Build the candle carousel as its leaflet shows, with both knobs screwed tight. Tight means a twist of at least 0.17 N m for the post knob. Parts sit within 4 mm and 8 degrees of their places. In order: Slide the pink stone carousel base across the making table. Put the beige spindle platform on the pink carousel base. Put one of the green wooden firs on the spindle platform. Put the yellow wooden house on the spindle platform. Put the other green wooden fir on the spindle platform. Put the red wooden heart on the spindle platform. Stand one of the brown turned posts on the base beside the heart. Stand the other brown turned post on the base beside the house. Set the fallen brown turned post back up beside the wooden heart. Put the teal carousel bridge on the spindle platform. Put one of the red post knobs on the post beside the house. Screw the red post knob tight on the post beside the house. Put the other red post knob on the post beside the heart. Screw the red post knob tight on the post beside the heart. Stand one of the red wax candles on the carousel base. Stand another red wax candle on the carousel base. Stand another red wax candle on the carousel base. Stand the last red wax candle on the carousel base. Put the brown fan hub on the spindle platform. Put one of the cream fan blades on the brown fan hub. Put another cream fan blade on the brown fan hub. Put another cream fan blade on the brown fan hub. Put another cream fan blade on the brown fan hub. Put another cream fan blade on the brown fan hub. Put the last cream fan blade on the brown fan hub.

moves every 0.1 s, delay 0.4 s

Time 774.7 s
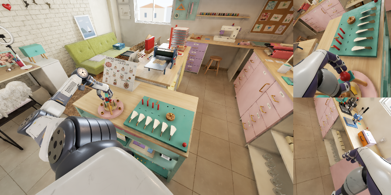C542 R613575276500600500592500538096t515488623i521606624m504606625r487607622l472604602e626541192 L428630389500600499406499466026t515474624i524433625m506432625r490458558l478459552e400590307 E551542

L501500500500446500500r500500502
L501500500500446500500r500500502l501500502
L501501501500446500500
L501501501500445500500
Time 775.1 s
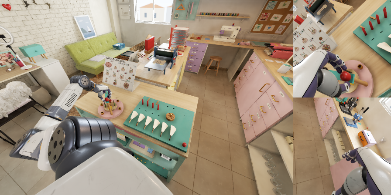C542 R613575276500600500592500538096t515488623i521606624m504606625r487607622l472604602e626541192 L428630389500600500454500411028t515475624i524432625m507431625r490460564l478460556e399600292 E551542

L501500501500445500500l500501501e516507532
L500500500499445501500
L500500500499456501500
L500500500499477501500
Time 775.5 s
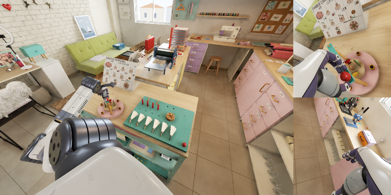C542 R613575276500600500592500538096t515488623i521606624m504606625r487607622l472604602e626541192 L429630389501600500528500404028t515475624i524432625m507431625r490459566l479460558e404606291 E551542

hold
hold
L499500499499500500500
L500500500t500496500i500504500m500505500
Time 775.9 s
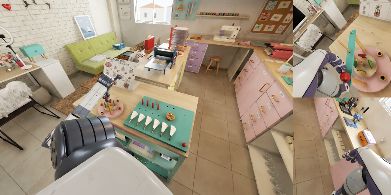C542 R613575276500600500592500538096t515488623i521606624m504606625r487607622l472604602e625541191 L429630389501600501581500441028t515475624i524432625m507431625r490459566l479461559e411610303 E551542

hold
L501501501499502500500i500504500m500505500
L500501500499507500500t500497500i500504500m500504500e495496496
L500500500500513500500t500494499i499502500m500503499
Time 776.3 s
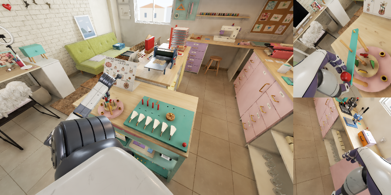C542 R613575276500600500592500538096t515488623i521606624m504606625r487607622l472604602e626541192 L429630389501600500582500442028t515474624i524432625m507431625r490459566l479461559e412610305 E551542

L500500499500528500500t502479493i498509497m499508496r500500497l500499498
L500501500500543500500t504466485i498515494m499515493l501500497
L499500500500551500500t504466485i498516494m499515493r500500497l501499497e479489467
L499500499500553499500t503467485i497518493m499517492r500500497l501499498
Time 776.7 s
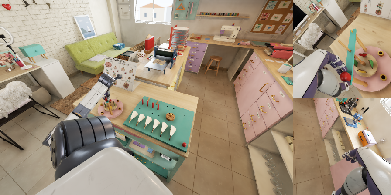C542 R613575276500600500592500538096t515488623i521606624m504606625r487607622l472604602e625541191 L429630389500600499578499438020t515472624i524436625m507437625r490459566l479461559e411609305 E551542

L499500499501553499500r500500497l501500498
L500500500501553499500t503469486i498517494m500515493r500500497l500500498
L500500501501554499500t502471488i499516494m500513494r500500497l500500498
L500500501500553499500t502473489i498515495m500512495l500500498
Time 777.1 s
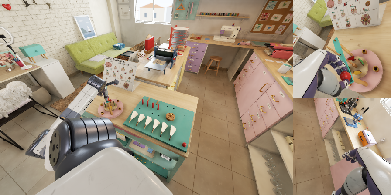C542 R613576276500600500592500538096t515488623i521606624m504606625r487607622l472604602e626541192 L429630389500600499531499405016t516468623i524437625m506438625r490460563l479460556e405606295 E551542

L499500501500553499500t501475491i498513496r500499497l500499498
L500500501500553499500t501477492i498512496m500511496
L500501501500553499500t501479492i498512496m500510496l500499499
L501501501500553499500t501480493i498511497m500509496r499499499l500499499
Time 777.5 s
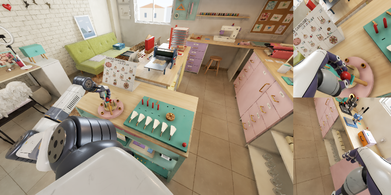C542 R613575276500600500592500538096t515488623i521606624m504606625r487607622l472604602e626541192 L429630389499600499459499409016t516468624i524437625m506438624r490460559l479460554e398599290 E551542

L500501500500554500500t500481494i498510497
L500501500500554500500t500481493r499499499
L500501500500553500500r500499499
L500501500500550500500t501480493
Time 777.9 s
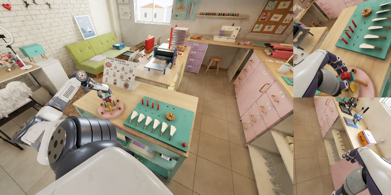C542 R613575276500600500592500538096t515488623i521606624m504606625r487607622l472604602e626541192 L428630389500600499409500459017t516469624i524437625m506438625r490459557l479459552e398593301 E551542

L499501500500533500500t501477492i498512496m499510496
Lt502475491i498513496m499511496
Lm500511495
hold
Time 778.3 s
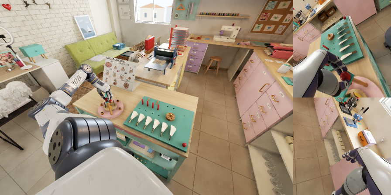C542 R613575276500600500592500538096t515488623i521606624m504606625r487607622l472604602e626541192 L429630389500600500405500532017t515469624i524437625m506438625r490458556l478458551e403585319 E551542

Lt501477491
hold
L501501501500499500500t500488497i499506498m500505498
L501501501500497500500t501500500i500499500m499500500
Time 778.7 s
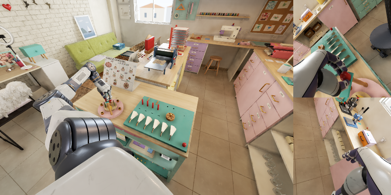C542 R613575276500600500592500538096t515488623i521606624m504606625r487607622l472604602e626541192 L428630389500600500413500550017t515469624i524437625m506438625r490457556l478458551e406580325 E551542

L500501500500486500500t500502500i500498500m500498500e493504489
L499501500500467501500t500504500i500496500m500496500
L499501499500452501500i500496500m500496500
L499499500500446500500m500497500
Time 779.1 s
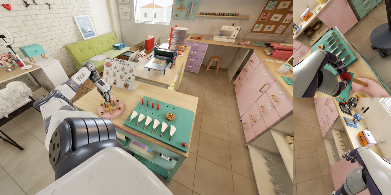C542 R613576276500600500592500538096t515488623i521606624m504606625r487607622l472604602e625541192 L428630389500600500413500549018t515470624i524437625m506437625r490457556l478458551e406580325 E551542

L500498500500446499500t500502500m500498500r500500503l500502504e487524453
L500499500501446500500r500501504l500501503
L501500500501446500500r500502507l501502506e494521457
L501500500501445500500r500501504l501501504e502527463
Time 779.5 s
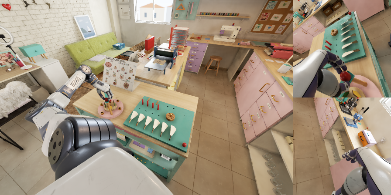C542 R613575276500600500592500538096t515488623i521606624m504606625r487607622l472604602e626541191 L428631389499600499400499503026t515473624i524432625m506433625r490457556l478458551e402586316 E551542

L501499500500445500500r500500503l501501504
L501499500500446500500r500500502l500500502e507519480
L501500500500446500500r500500502l500500502
L501500501501445500500r500500502
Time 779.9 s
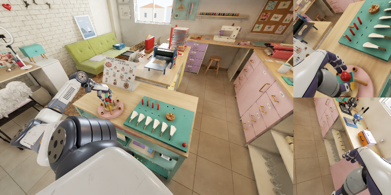C542 R613575276500600500592500538096t515488623i521606624m504606625r487607622l472604602e626541192 L428630389500600499425499434028t514475624i524431625m506431625r490459562l479461556e398594299 E551542

L501501501500446501500
L500501501500446501500r500501501
L500501500499445500500e515506532
L501500500499446500500
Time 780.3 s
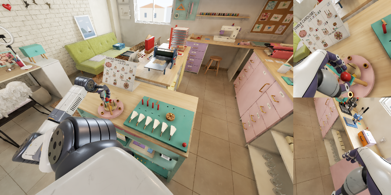C542 R613575276500600500592500538096t515488623i521606624m504606625r487607622l472604602e626541192 L429630389501600499491499400028t514475624i524431625m506431625r490459565l479461559e401603290 E551542

L501500500499457501500
L500500500499477501500
L500500500499492501500
hold
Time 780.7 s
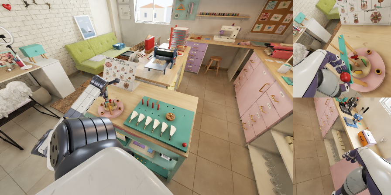C542 R613575276500600500592500538096t515488623i521606624m504606625r487607622l472604602e626541192 L429630389502600500561499421028t514475624i524431625m506431625r490460566l479461560e407608297 E551542

hold
hold
hold
L500501499499501500500t501496500i500505500m500504500
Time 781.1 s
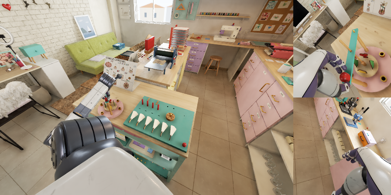C542 R613575276500600500592500538096t515488623i521606624m504606625r487607622l472604602e626541191 L429630389501600500582500443028t514475624i524431625m506431625r490460566l479461560e411609305 E551542

L499500499499503500500
L499500499500507500500t500496500i500505500m500505500
L499500499500513500500t500497500i500504500m500504500e491496489
L500501499500528500500t500494499i499504499m500502499
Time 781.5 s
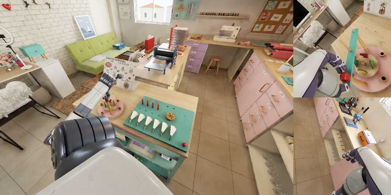C542 R613575276500600500592500538096t515488623i521606624m504606625r487607622l472604602e626541191 L429630389500600500582500443028t514475624i524432625m506432625r490460566l479461560e411609306 E551542

L500501500500542500500t502480493i498510496m500508496r500500498l500500498
L500500500500551499500t503467486i497516494m499514493r500500497l501500497
L499500500500553499500t503468486i497516494r500500497e480485471
L499500500501554499500t503467485i497518493m499515493r500500497l501499497
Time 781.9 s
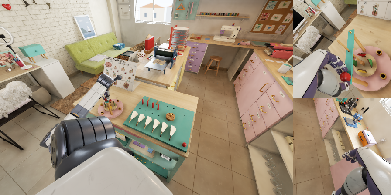C542 R613575276500600500592500538096t515488623i521606624m504606625r487607622l472604602e626541191 L429630389500600499574499432020t515472624i524437626m506437625r490460566l479461560e410609303 E551542

L499500500501554499500t503469486r500500497
L499500500501553499500t502470487m501514494r500500497l500500498
L500500501500553499500t502472488i497517494r500500497l500500498
L500500501500553499500t501474490i497515495m500512495l500500498
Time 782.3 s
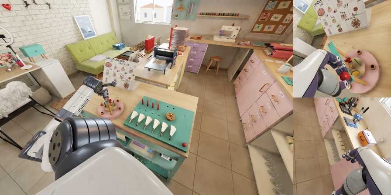C542 R613575276500600500592500538096t515488623i521606624m504606625r487607622l472604602e626541192 L429631389500600498513498401016t516468623i524437625m505437624r490460563l479461557e403605292 E551542

L500500501500553499500t501476491i498514495m499511496r500499498l500499498
L500500501500553499500t501478492i498513495m500510496r500499498l500499498
L500500501500553499500t501480493i498513496
L500500501500554499500t500481493i498512496r500499499l500499499
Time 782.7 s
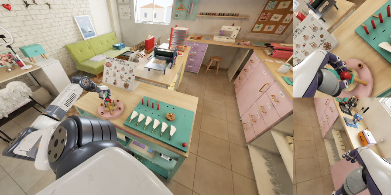C542 R613575276500600500592500538096t515488623i521606624m504606625r487607622l472604602e626541192 L428631389499600499443499418016t516468624i524437625m506437624r490460559l479460554e397597291 E551542

L500500500500553500500i498511497m500509497
L501501500500553500500r499499499
L500501500500550500500t501479493i497512496r499499499
L500500500500532500500
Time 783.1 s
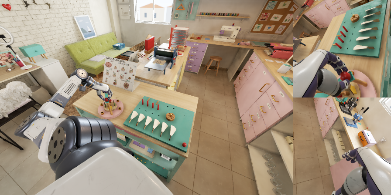C542 R613575276500600500592500538096t515488623i521606624m504606625r487607622l472604602e626541191 L428631389500600499403500477017t516469624i524438625m506437624r490459557l478459552e399591305 E551542

L499500500499513500500
hold
L499501500
Lt501480493i498511496r500499500
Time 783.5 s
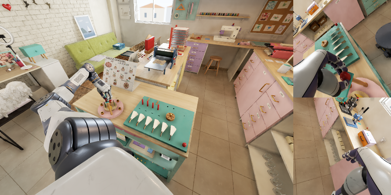C542 R613575276500600500592500538096t515488623i521606624m504606625r487607622l472604602e626541192 L428631389500600500411500546017t515469624i524438625m506437625r490458556l478458551e405582323 E551542

hold
L500500500500499501500t500490497i499506498m500505498
L500500500500497501500t500500501i500500501m500501500r500501500
L500500500500486500500t500502500i500498500m500498500e494507489
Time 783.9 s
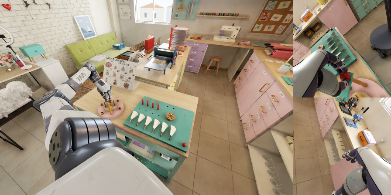C542 R613575276500600500592500538096t515488623i521606624m504606625r487607622l472604602e626541192 L428631389501600499413501550017t515469624i524438625m506437625r490458556l478458551e406580326 E551542

L500500500500467500500t500503500i500496500m500496500
L499501499500452500500t500503499i500496499m500495500e482524459
L499500499501447500500
L500499499501445500500i500497500r500502502l500501503
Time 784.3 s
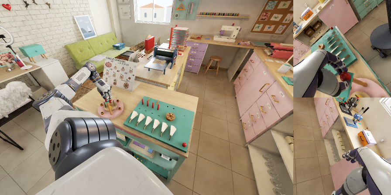C542 R613575276500600500592500538096t515488623i521606624m504606625r487607622l472604602e626541191 L428630389500600499412500547020t515471625i524437626m506437625r490458556l478458551e406580325 E551542

L501499500501445500500t500501500r500501506
L501500500500446500500t500501501r500500505l501503504e497525458
L500500500500446500500r500500503l501501504e502525464
L500500500500446500500r500500502l501501504
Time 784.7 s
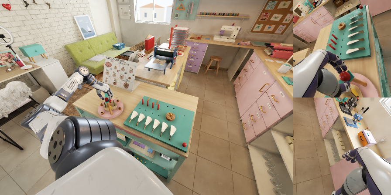C542 R613575276500600500592500538096t515488623i521606624m504606625r487607622l472604602e626541191 L428630389500600499401499485027t515474624i524433625m506432625r490458556l478459551e401588312 E551542

L501500500501445500500r500500502l500499503
L501500500500446500500r500500502l500500502e508516489
L501499500500446500500r500500502
L501500501500446501500r500500502
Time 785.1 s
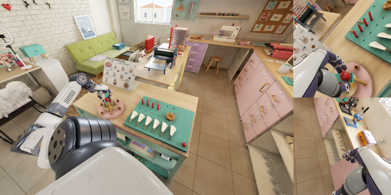C542 R613575276500600500592500538096t515488623i521606624m504606625r487607622l472604602e626541191 L428630389500600499438499421029t515475624i524431625m506431625r490460562l479461557e399597295 E551542

L501501501500446501500
L501501501499446501500e515506532
L500500500499445501500
L500499500499457501500e515500534
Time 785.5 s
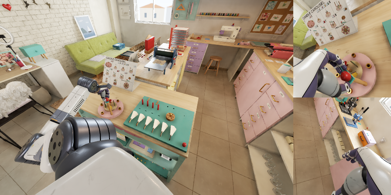C542 R613575276500600500592500538096t515488623i521606624m504606625r487607622l472604602e626541192 L428630389501600499509499400029t515475625i524431625m506431625r490460565l478461559e402604290 E551542

L500500500499476501500
hold
hold
hold
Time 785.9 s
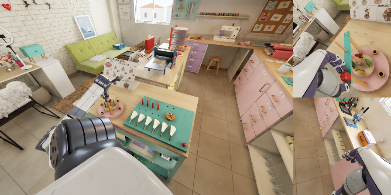C542 R613575276500600500592500538096t515488623i521606624m504606625r487607622l472604602e626541192 L429630389501600500574500433029t515475625i524431625m506431625r490460566l479461559e408608300 E551542

L501500500500501500500t500494500i500505500m500505500
L501500501500503500500
L500500501500507500500t500494500i500505500m500505500
L499500500500513500500t501494498i499503499m500503499
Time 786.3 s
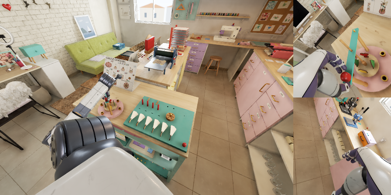C542 R613575276500600500592500538096t515488623i521606624m504606625r487607622l472604602e626541192 L429630389500600500582500443029t515475625i524431625m506431625r490460566l479461559e411608305 E551542

L499501499500527500500t502479493i498510497m499509496r500500498l500500498
L500501499500542499500t504468486i497515494m499515493r500500497l501500497
L500501499500551499500t503469486i498516494r500500497e479488467
L500501499500553500500t503469486i498517494m500515493r500500497l501499497
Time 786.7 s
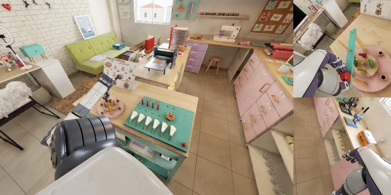C542 R613576276500600500592500538096t515488623i521606624m504606625r487607622l472604602e625541191 L429630389500600500578500437020t515471625i524435626m506436625r490460566l479461559e410608304 E551542

L499501500500553500500r500500497
L499500501500554499500t502471488m499514494r500500497l500500498
L499500501501554499500t502473489i497515495m499513494r500500497l500500498
L500501501501553499500t501475490i497514496m499512495l500499498e496489511
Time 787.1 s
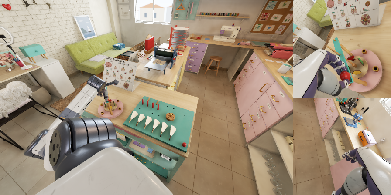C542 R613575276500600500592500538096t515488623i521606624m504606625r487607622l472604602e626541192 L429631389500600499531499405016t516468624i524436625m506437625r490460563l479461556e404606295 E551542

L499501501500553499500t501478492i498512496m500511496r500499498l500499498e506500523
L500501501500554499500t501479492m500510496r500499498
L500501501500554499500t500481493i498511496m500509496l500499499
L500501500500554499500t500482494i498510497m500509497r499499499l500499499
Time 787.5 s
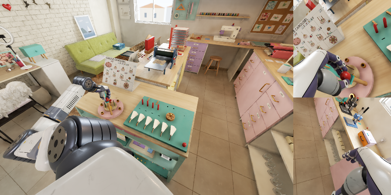C542 R613575276500600500592500538096t515488623i521606624m504606625r487607622l472604602e626541191 L428630389499600499459499409016t516468624i524436625m506437625r490460559l479460553e398598290 E551542

L500500500500554499500t500481493
L500500500500554500500t501478492i498512496m500510496r500499499e509469546
L501501501500553500500r500499499
L500501501500550500500t501477491m499511495
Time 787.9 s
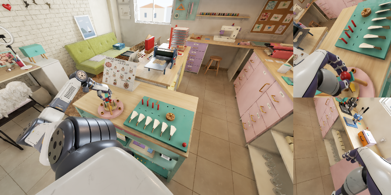C542 R613575276500600500592500538096t515488623i521606624m504606625r487607622l472604602e626541191 L428630389500600500409499460017t515468624i524436625m506437625r490459557l478459552e400596301 E551542

L500500500500533500500t501476491i498513496
Lr500499500
Lt501475491m500512495
hold
